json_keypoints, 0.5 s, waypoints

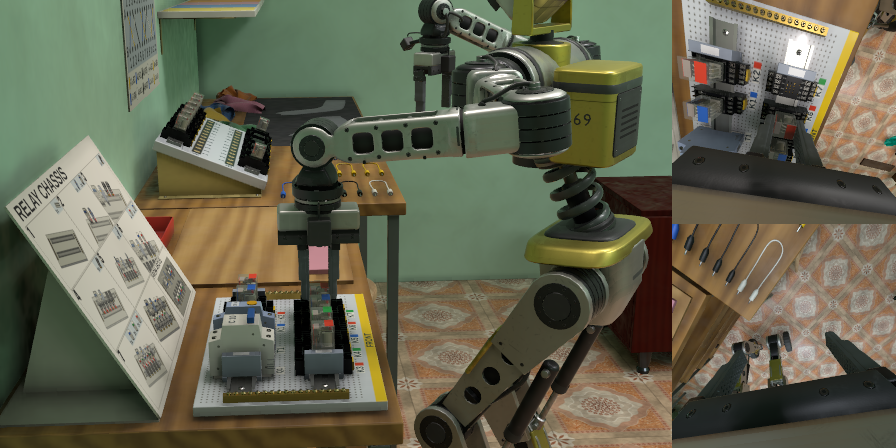R 384 -243 204, 0 0 -100, 0 -100 0, 110. L 116 585 75, 0 0 -100, -79 -61 0, 27. Base. Camera -574 1546 515, 54 -79 -28, -83 -56 -1
{"right": {"points": [383.8, -243.2, 323.7, 383.9, -178.1, 203.8, 383.8, -308.1, 203.7]}, "left": {"points": [115.3, 584.7, 194.8, 97.0, 570.4, 74.8, 134.1, 599.0, 74.8]}, "base": [0.0, 0.0, 0.000]}

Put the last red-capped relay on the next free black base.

{"right": {"points": [383.9, -242.4, 323.8, 383.9, -177.4, 203.8, 383.8, -307.4, 203.8]}, "left": {"points": [116.1, 586.1, 196.8, 108.5, 579.8, 76.8, 124.4, 592.0, 76.8]}}
